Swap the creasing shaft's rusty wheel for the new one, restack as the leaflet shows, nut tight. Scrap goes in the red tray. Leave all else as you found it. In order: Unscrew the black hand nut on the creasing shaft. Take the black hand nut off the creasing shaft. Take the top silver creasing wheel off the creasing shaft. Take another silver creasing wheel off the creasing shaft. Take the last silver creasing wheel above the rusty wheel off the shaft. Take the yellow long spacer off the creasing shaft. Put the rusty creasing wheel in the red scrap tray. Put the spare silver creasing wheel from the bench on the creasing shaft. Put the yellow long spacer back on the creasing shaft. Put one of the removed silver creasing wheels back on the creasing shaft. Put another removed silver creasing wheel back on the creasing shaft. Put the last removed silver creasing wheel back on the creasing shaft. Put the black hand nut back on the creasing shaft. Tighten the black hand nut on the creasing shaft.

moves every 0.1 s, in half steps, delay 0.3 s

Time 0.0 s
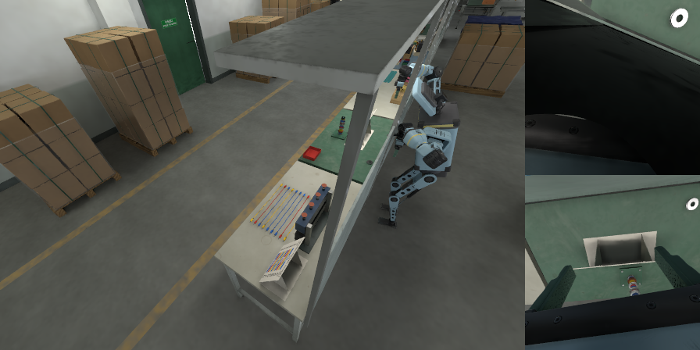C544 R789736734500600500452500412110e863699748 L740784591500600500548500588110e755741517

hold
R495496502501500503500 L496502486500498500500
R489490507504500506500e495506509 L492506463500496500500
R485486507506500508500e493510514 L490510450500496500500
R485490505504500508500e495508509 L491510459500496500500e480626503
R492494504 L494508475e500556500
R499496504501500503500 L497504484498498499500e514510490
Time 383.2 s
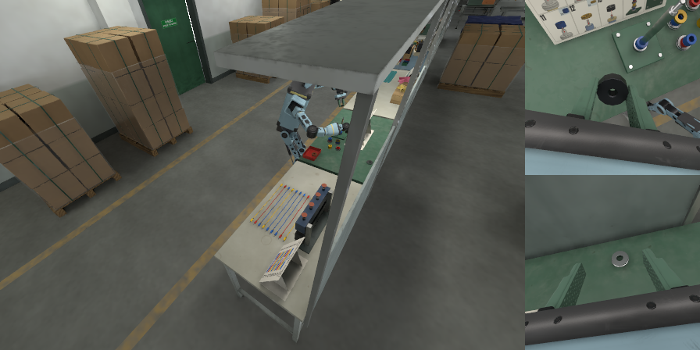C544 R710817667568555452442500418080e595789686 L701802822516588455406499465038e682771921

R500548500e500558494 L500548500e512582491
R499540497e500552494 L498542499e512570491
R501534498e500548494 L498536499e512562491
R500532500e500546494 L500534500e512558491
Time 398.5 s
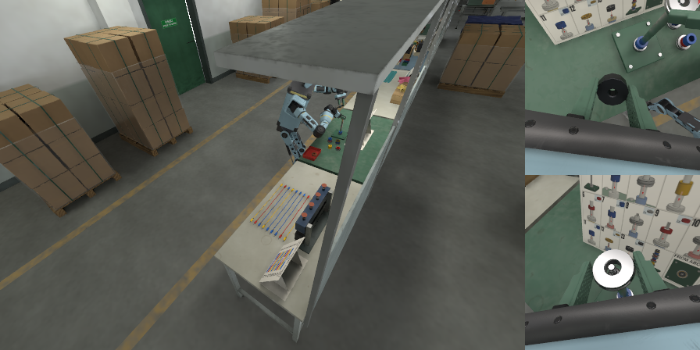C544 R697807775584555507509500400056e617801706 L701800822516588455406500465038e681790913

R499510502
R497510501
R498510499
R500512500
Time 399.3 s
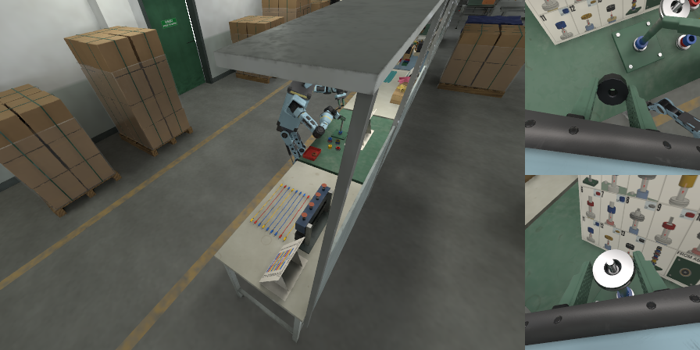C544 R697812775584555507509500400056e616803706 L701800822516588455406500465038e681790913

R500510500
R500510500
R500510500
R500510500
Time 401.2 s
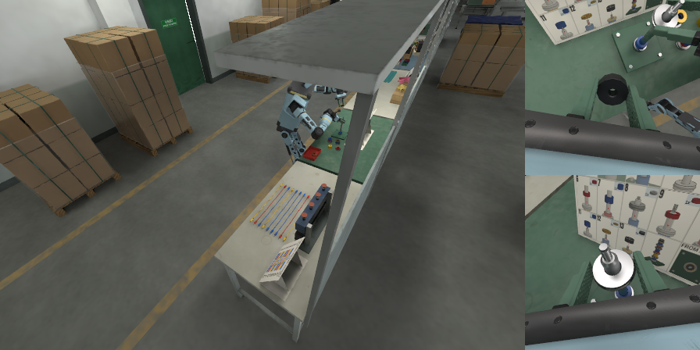C544 R697820775583555507509500400056e612807706 L701800822516588455406500465038e681790913

R499526502
R499526502
R499526502
R499526502
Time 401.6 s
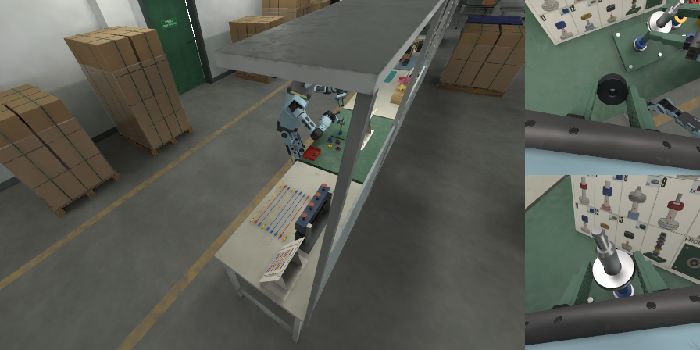C544 R697826775583555507508499400056e611809707 L701800822516588455406500465038e681790913

R499526502
R499526502
R499528502
R499526502
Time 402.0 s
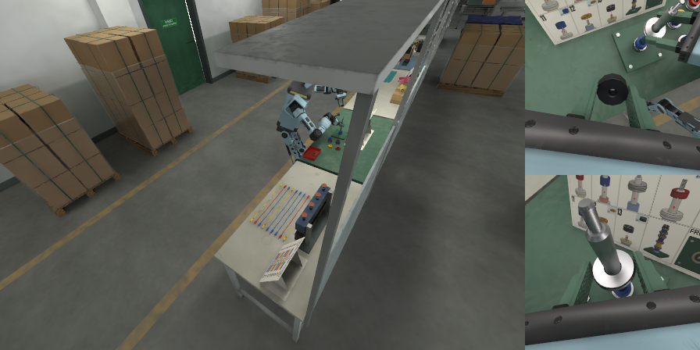C544 R697832775584555507508500400056e609812708 L701800822516588455406500465038e681790913

R499524502
R500526500
R500528500
R500526500
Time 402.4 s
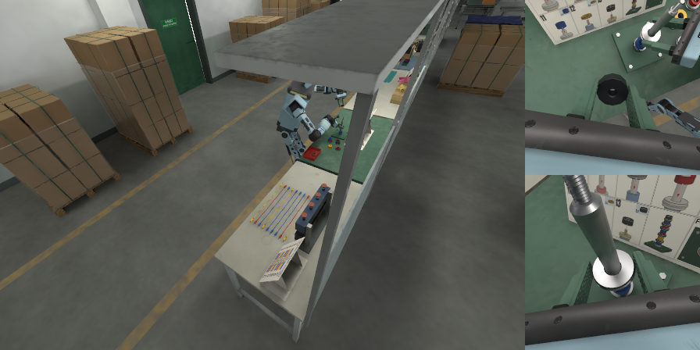C544 R697837775584555507508499400056e607814708 L701800822516588455406500465038e681790913

R498522499
R498520499
R500516500
hold
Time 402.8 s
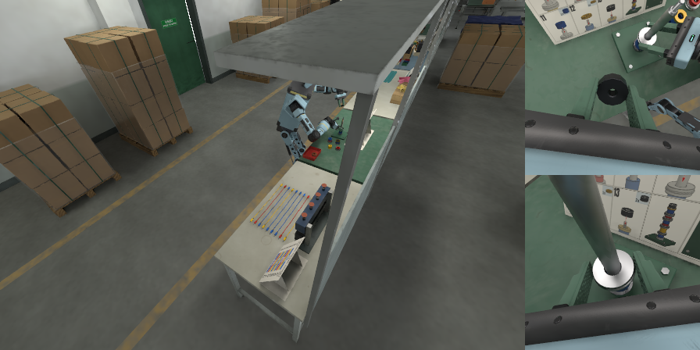C544 R697843775584555507509500400056e606816709 L701800822516588455406500465038e681790913

hold
hold
R500500500
R500502500
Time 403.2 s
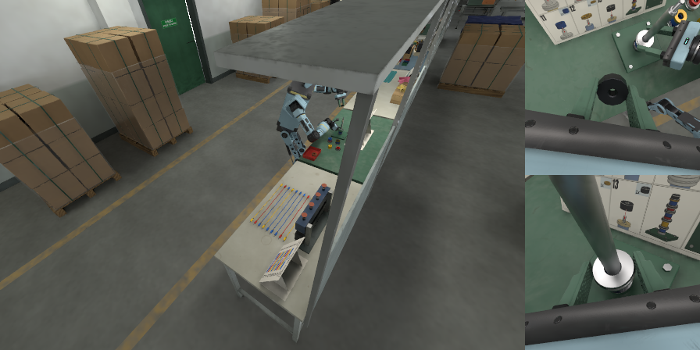C544 R697846775583555507509500400056e605817709 L701800822516588455406500465038e681790913

R500504500
R500504500
R498504499
R498504499
R498504499
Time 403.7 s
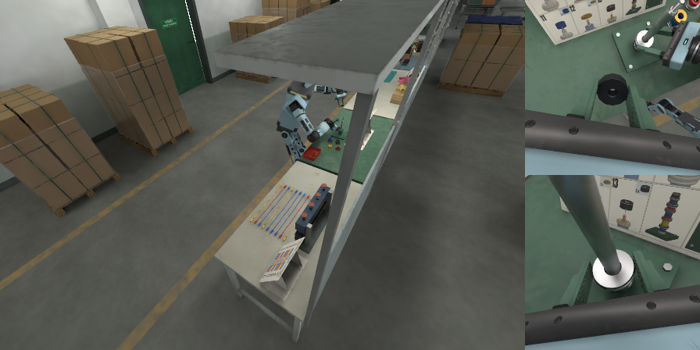C544 R697847775584555507509500400056e605817710 L701800822516588455406500465038e681790913

R500504500
R500506500
R500506500
R500506500
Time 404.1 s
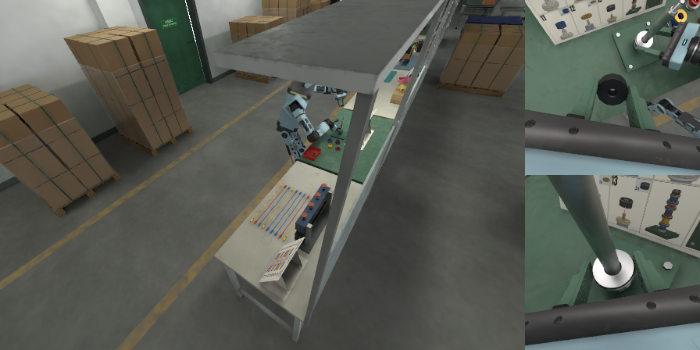C544 R697848775584555507508500400056e604817710 L701800822516588455406500465038e681790913

R500508500
R500500500
hold
hold
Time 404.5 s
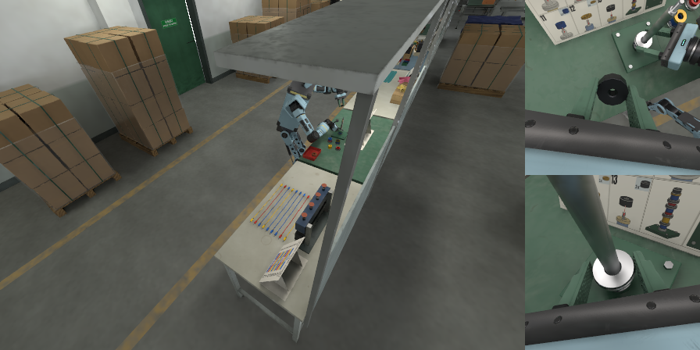C544 R697848775584554507509500400056e604818710 L701800822517588455406500465038e681790913

hold
hold
hold
R500500500500500500515
hold
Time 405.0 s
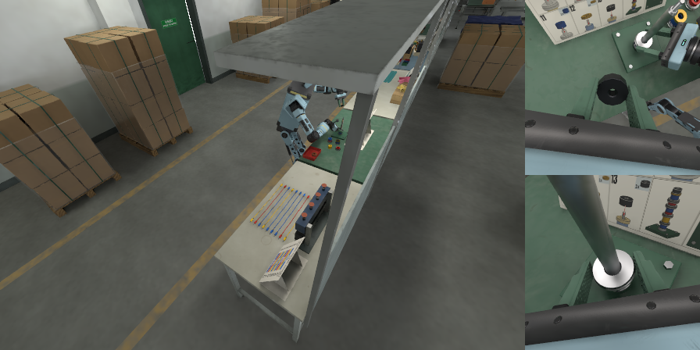C544 R697848775584555507509500400056e604817710 L701800822516588455406500465038e681790913

hold
hold
hold
hold
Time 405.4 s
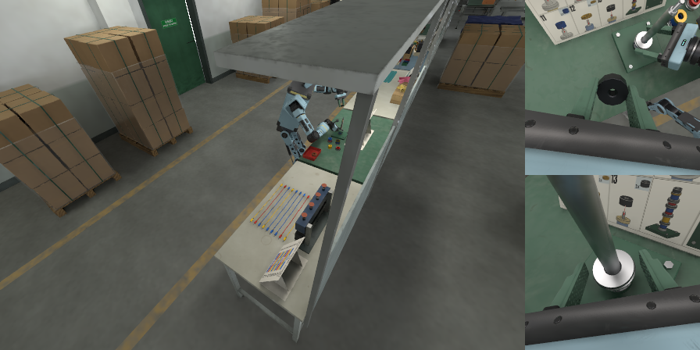C544 R697848775584555507509500400071e604817710 L701800822516588455406500465038e681790913

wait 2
R496500501
R490498499500500500504
R480498497
R472498496500500500504
R465496498
R461494497
R460486492
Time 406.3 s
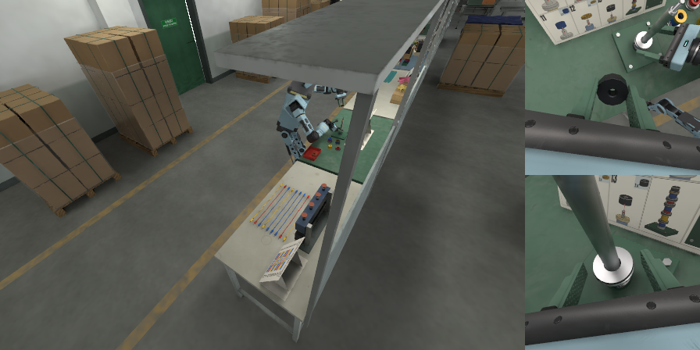C544 R694848775583555507509500400079e602818708 L701800822516588455406500465038e681790913

R462478489500502500497
R461472473500504500507
R457472459500508500497
R454476444500512500500
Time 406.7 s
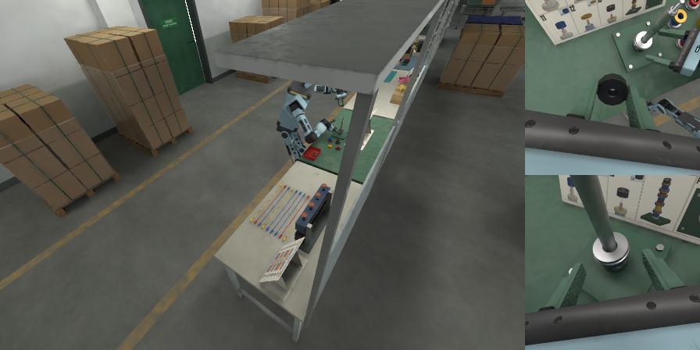C544 R686846773584555507508500400078e597817705 L701800822516588455406500465038e681790913

R453482435500514500497
R454486426500516500500
R456490421500520500497
R458494420500522500500
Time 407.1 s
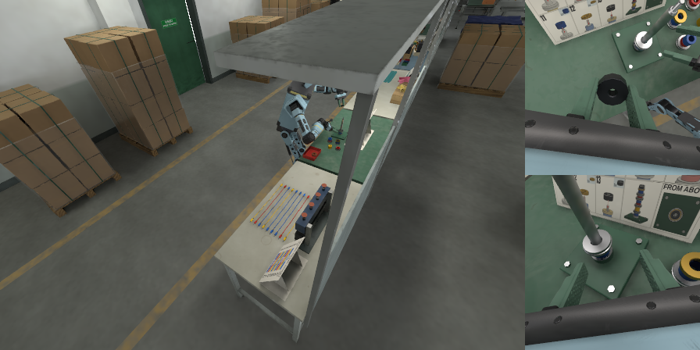C544 R676840764584555501502500400070e587812697 L701800822516588455406500465038e681790913

R460498420500522500500
R461506418500522500500
R461512418500520500495
R463516419498516499500
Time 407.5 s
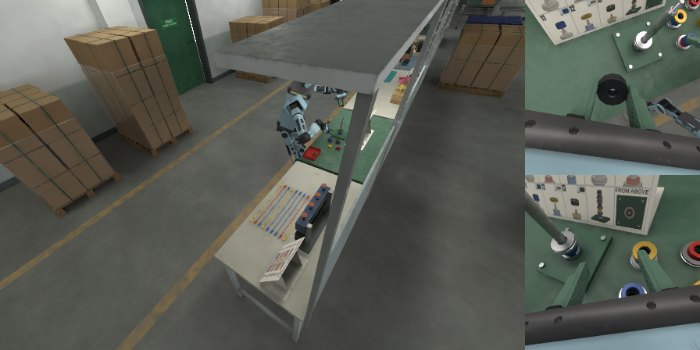C544 R667838747583555489487500401067e574805689 L701800822516588455406500465038e681790913

R466522422498514499500
R472530435500512500500
R479536450500508500496
R486538467
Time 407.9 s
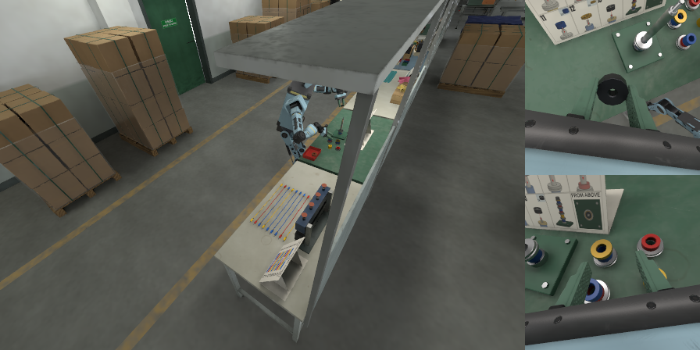C544 R658841730581554478474500403062e562796685 L701800822516588455406500465038e681790913

R492540480
R500540489
R506540496500500500496
R506536500
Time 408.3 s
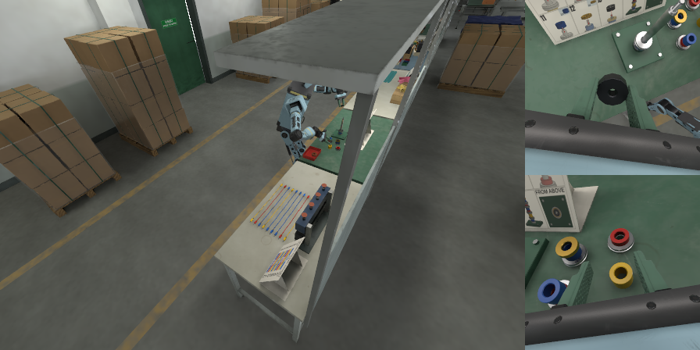C544 R655849720580554474469500405058e557794684 L701800822516588455406500465038e681790913

R504530501
R502522501
R503514499
hold
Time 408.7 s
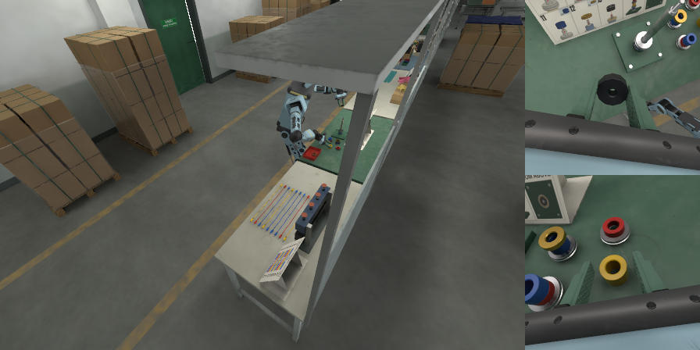C544 R655857719580554474469500405054e558798686 L701800822516588455406500465038e681790913

R500502500
hold
hold
hold
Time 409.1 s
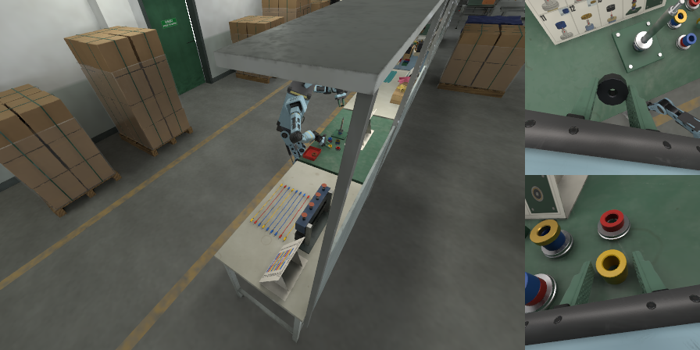C544 R656859719580554474469500405054e558799686 L701800822516588455406500465038e681790913

R500500500500500500495
R502498501
hold
hold
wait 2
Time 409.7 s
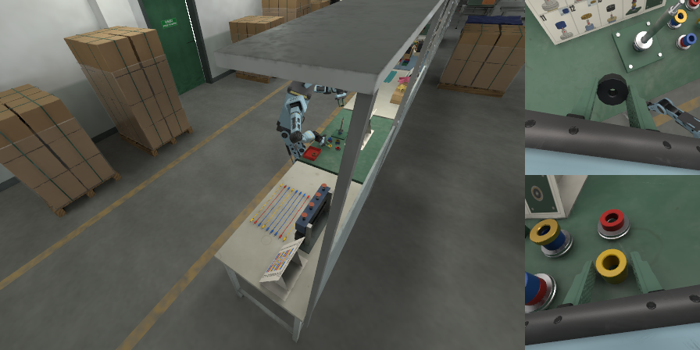C544 R656859719580554474469500405049e559799686 L701800822516588455406500465038e681790913

R500500500500500500460
R500500500500500500460
R500500500500500500460
R500500500500500500490
R500500500500500500490
R500500500500500500490
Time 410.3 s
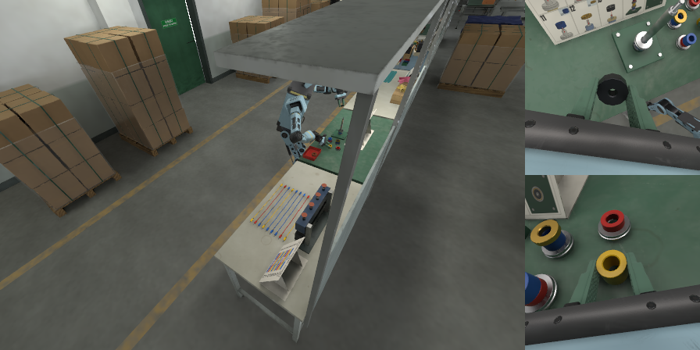C544 R656859719580554474469500405037e559799686 L701800822516588455406500465038e681790913

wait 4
R500498500
R502494501
R502486501
R502478501
R503472503
R506468506
R509462510500498500500
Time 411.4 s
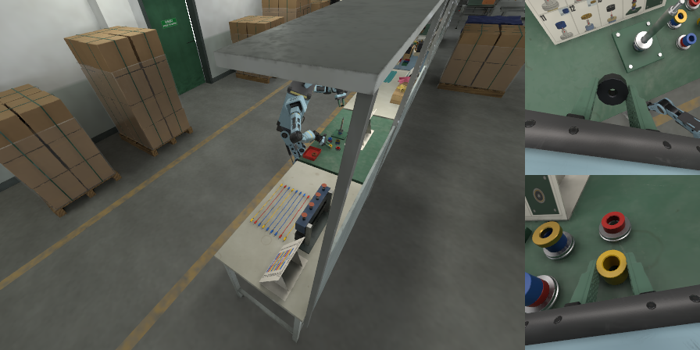C544 R656857719580554474469500405036e559798686 L701800822516588455406500465038e681790913

R514458514
R520458522500496500500
R528460529500494500500
R532460535500494500500e538506501
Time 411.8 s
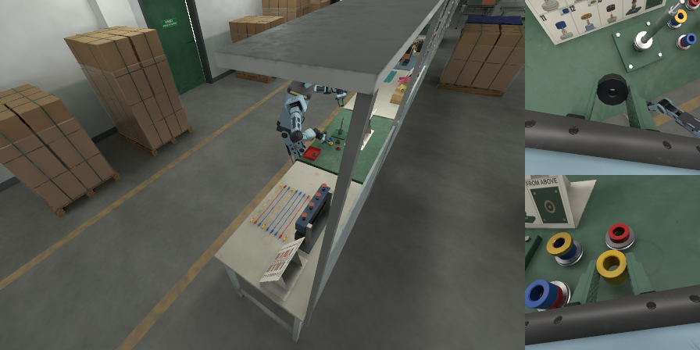C544 R658850721580554475470500405036e560796685 L701800822516588455406500465038e681790913

R537460540500492500500
R539460546500490500500
R541462546500490500500
R543462547500490500500
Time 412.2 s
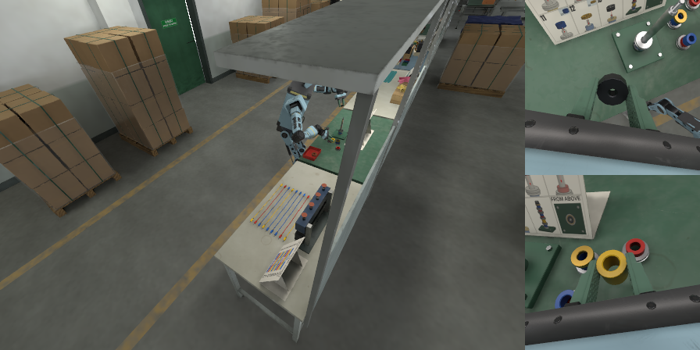C544 R664841727581554478474500403036e567798685 L701800822517588455406500465038e681790913

R543464545500488500500
R543464547500488500500
R541462546503488499500
R537458545503488499500
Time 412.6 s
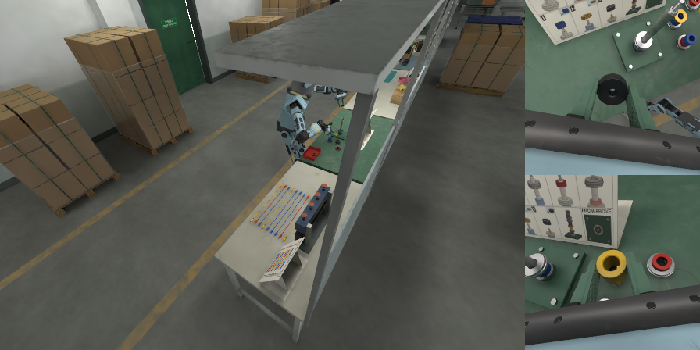C544 R673833737582555484482499402036e579801688 L701800822516588455406500465038e681790913

R534452542500488500500
R527446537500488500500
R521440531500488500500
R518438528500488500500
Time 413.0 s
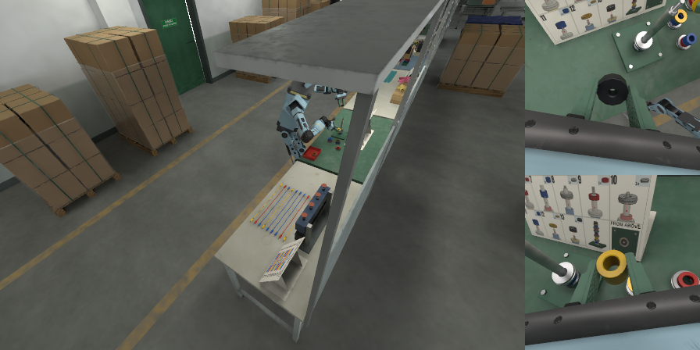C544 R681824747584554492490500400036e590802691 L701800822516588455406500465038e681790913

R517440529500488500500
R520442533500490500500
R525442537500492500500
R528450542500492500500
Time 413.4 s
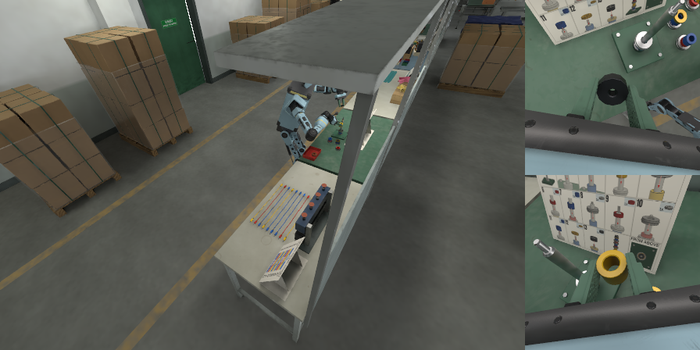C544 R686812754584555499499500400036e598797692 L701800822517588455406500465038e681790913

R527462543500494500500
R525476543500496500500
R523488544501496498500
R519498543
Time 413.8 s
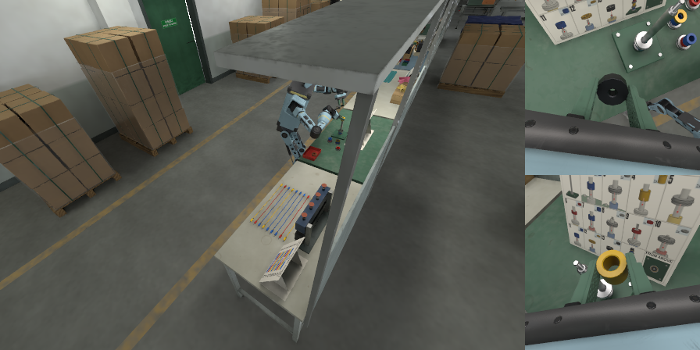C544 R691801762584555505506500400036e610793696 L701800822516588455406500465038e681790913

R514504539500498500500
R509508529
R505512521
R502514511
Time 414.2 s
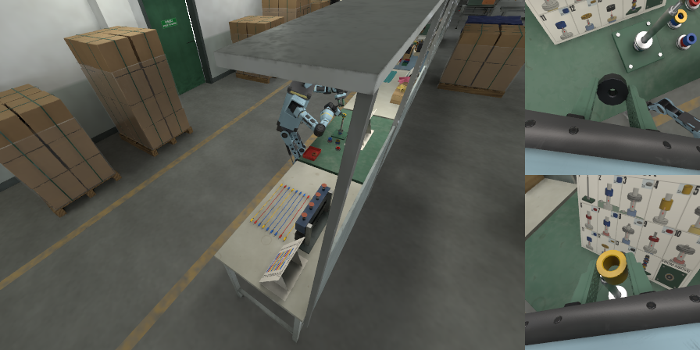C544 R696799771584554507508500400036e618794703 L701800822516588455406500465038e681790913

R501512504
hold
R500502500
hold
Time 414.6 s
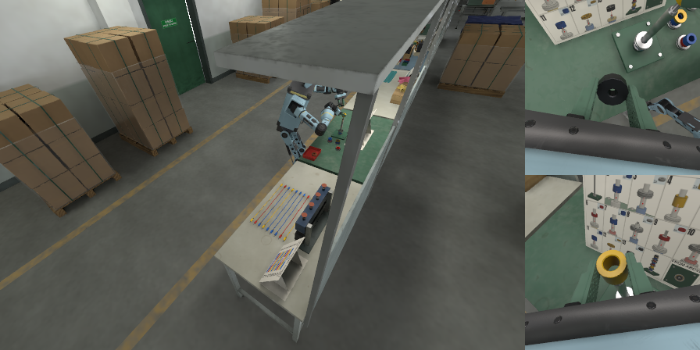C544 R697801775584555507508500400036e620795705 L701800822516588455406500465038e681790913

hold
R500502500
R500508500
R500510500
R500510500
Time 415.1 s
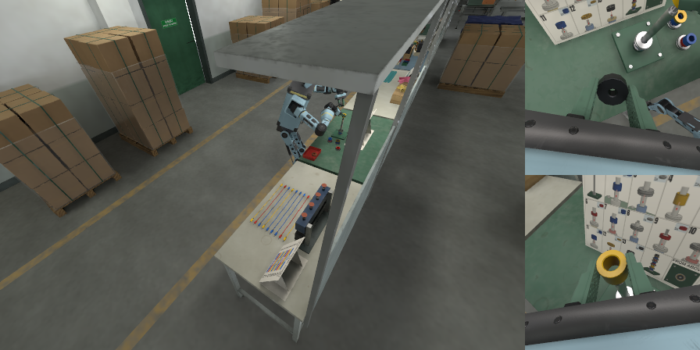C544 R697802775584555507508500400036e620796705 L701800822516588455406500465038e681790913

R500510500
R498512499
R498510499
R500510500
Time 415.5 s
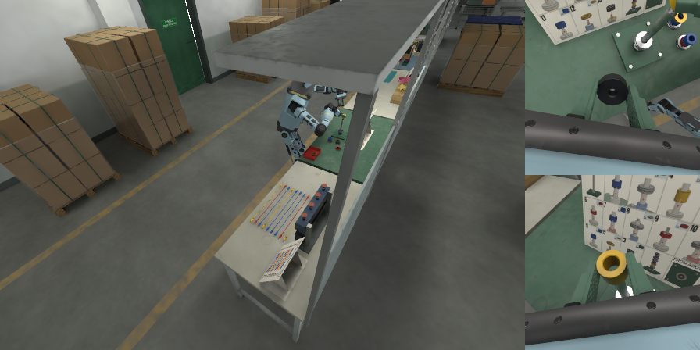C544 R697804775584555507508500400036e619797705 L701800822516588455406500465038e681790913

R500510500
R500512500
R500510500
R500510500
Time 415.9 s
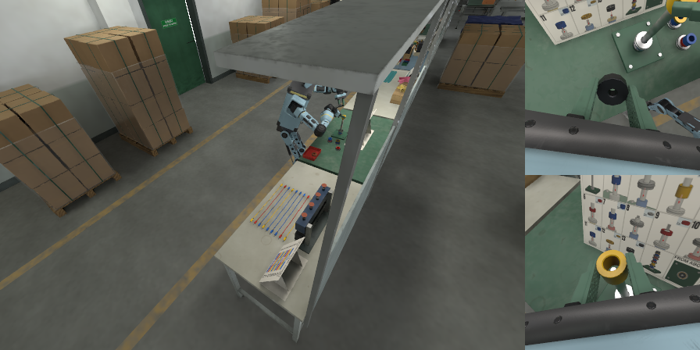C544 R697806775584555507508500400036e618798705 L701800822516588455406500465038e681790913

R500510500
R500512500
R500514500
R502500501
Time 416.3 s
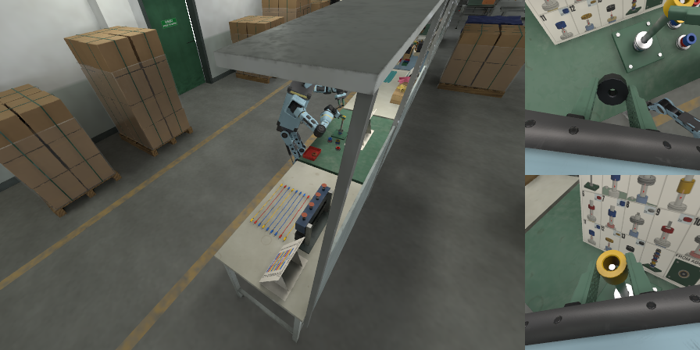C544 R697808775584555507508500400036e617799705 L701800822516588455406500465038e681790913

hold
hold
hold
hold
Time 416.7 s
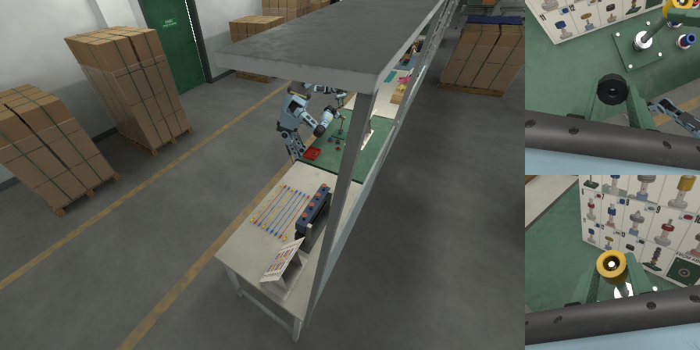C544 R697809775583555507508500400036e617799705 L701800822516588455406500465038e681790913

hold
R502498501
R500498500
hold
R500504500
R498510499
R498514499
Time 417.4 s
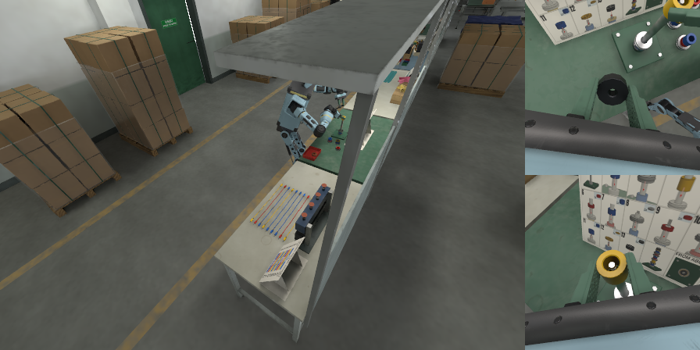C544 R697809775583555507508500400036e617799705 L701800822516588455406500465038e681790913

R502512501
R500510500
R500510500
R500512500
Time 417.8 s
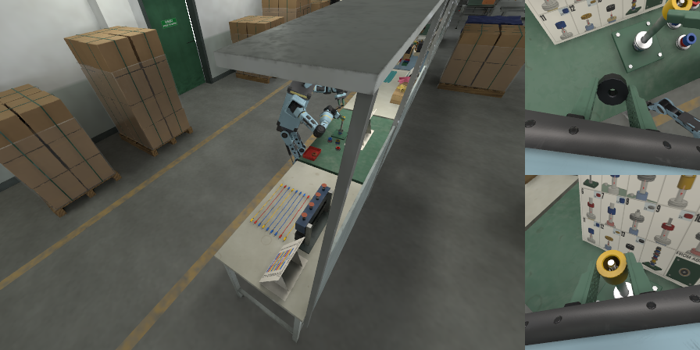C544 R697811775584555507508500400036e616800705 L701800822516588455406500465038e681790913

R500510500
R500510500
R500510500
R500510500
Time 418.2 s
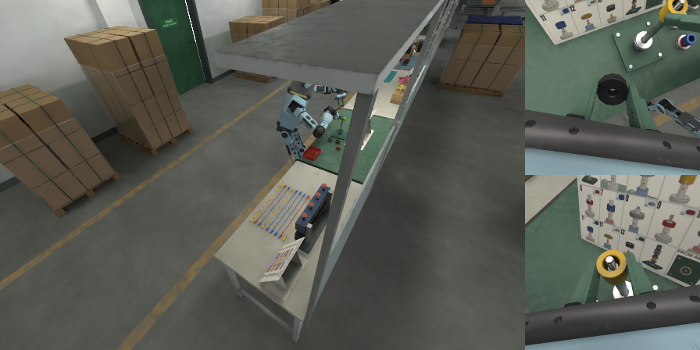C544 R697813775583555507508500400036e616801705 L701800822516588455406500465038e681790913

R500512500
R500512500
R498512499
R498510499
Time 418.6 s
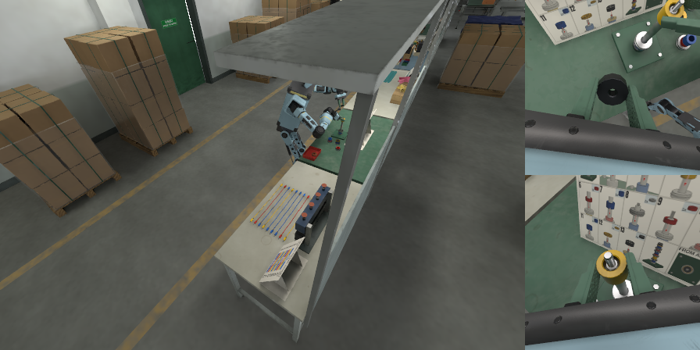C544 R697815775584555507508500400036e615802705 L701800822516588455406500465038e681790913

R498510499
hold
hold
hold
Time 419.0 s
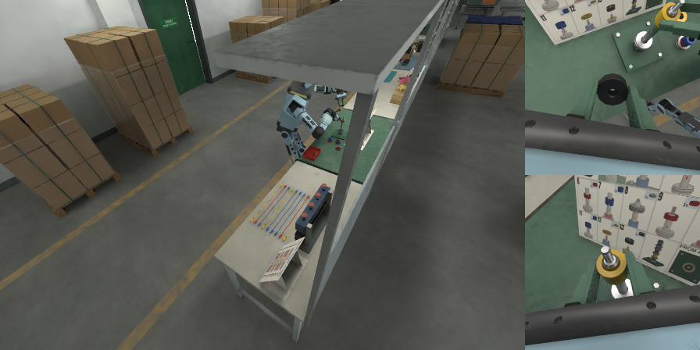C544 R696818775584555507508500400036e614803705 L701800822516588455406500465038e681790913

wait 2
R500504500
R502508501
R502516501
R500520500
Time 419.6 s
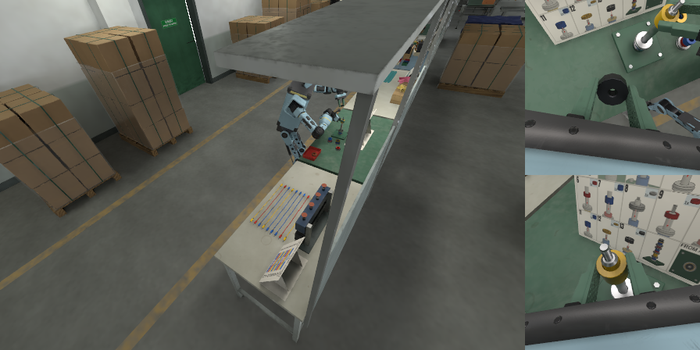C544 R696818775584555507508500400036e614804705 L701800822516588455406500465038e681790913

R500526500
R500526500
R500528500
R500528500
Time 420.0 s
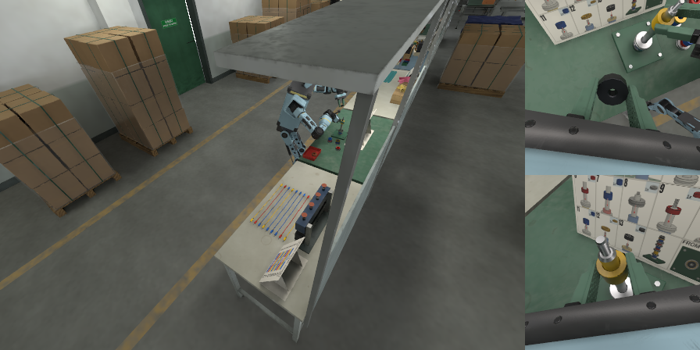C544 R697823775584555507508500400036e613805705 L701800822516588455406500465038e681790913

R500528500
R500528500
R500528500
R500526500
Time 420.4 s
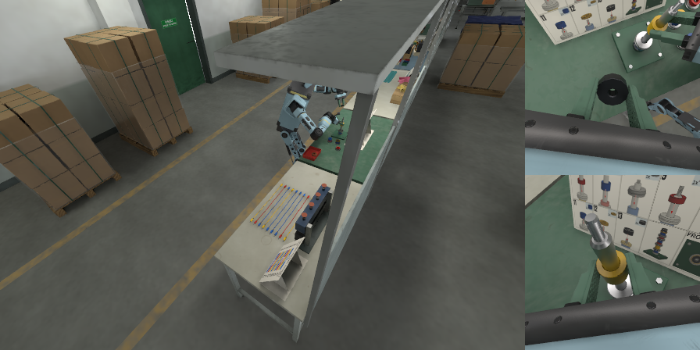C544 R697829775584555507508500400036e611808706 L701800822516588455406500465038e681790913

R500526500
R500528500
R500528500
R501524498
